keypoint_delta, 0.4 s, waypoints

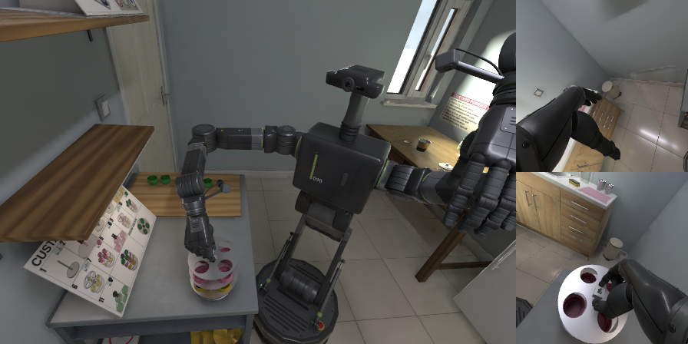R -84 622 457, 28 96 2, 10 -1 -99, 15, tips 14 25 124, 16 66 125, 6 45 63, -10 43 57, -22 42 51. L 316 204 272, 0 100 0, 56 0 83, 96, tips 15 12 123, 21 -106 124, 4 -106 125, -13 -107 122, -28 -104 102. Base. Camera 783, 5 56 83, 100 -9 0

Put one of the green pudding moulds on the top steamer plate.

R500500500500500506501500494t501497500i500506500m500498509r500498507l501497505 L500500500500500500500500500 B500500500
